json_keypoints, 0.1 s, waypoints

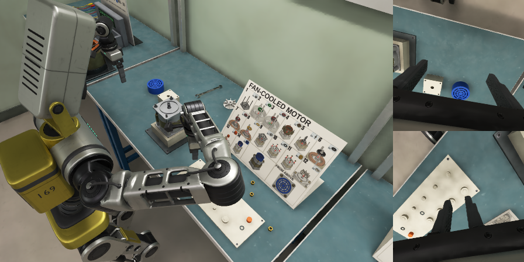R 381 -166 130, 0 1 -100, 50 87 1, 25. L 352 333 227, 0 -1 -100, 0 100 -1, 110. Base. Camera 23 -614 863, 43 53 -73, 77 -64 0
{"right": {"points": [381.2, -166.5, 250.5, 370.2, -184.9, 130.3, 392.6, -146.2, 130.6]}, "left": {"points": [351.5, 334.1, 346.6, 351.9, 398.3, 226.2, 351.7, 268.3, 227.0]}, "base": [0.0, 0.0, 0.000]}

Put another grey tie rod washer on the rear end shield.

{"right": {"points": [370.0, -263.4, 201.8, 357.8, -282.2, 81.8, 382.1, -244.7, 81.8]}, "left": {"points": [351.5, 334.1, 345.9, 351.6, 398.9, 225.8, 351.7, 268.9, 226.0]}, "base": [0.0, 0.1, 0.000]}
